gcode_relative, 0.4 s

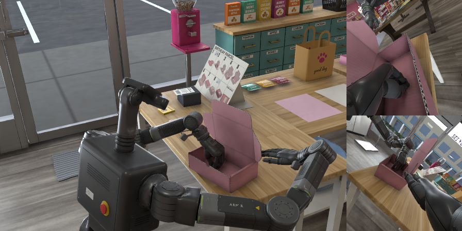R 592 -253 856, 2 26 -96, 7 96 26, 29, tips 55 104 74, 24 142 98, 4 154 102, -18 145 97, -40 123 85. L 522 34 776, 0 -1 -100, -25 97 -1, 0, tips 12 -47 122, 21 -48 125, 3 -49 124, -12 -51 122, -28 -53 109. Base. Camera -463 -968 1738, 55 70 -45, 77 -64 -5

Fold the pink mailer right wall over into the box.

T1 G91 G1 X-32.2 Y22.4 Z4.8 A0.0 B0.0 C-7.9 S29.5
T1 M100 (index) 2.7 0.3 -0.1
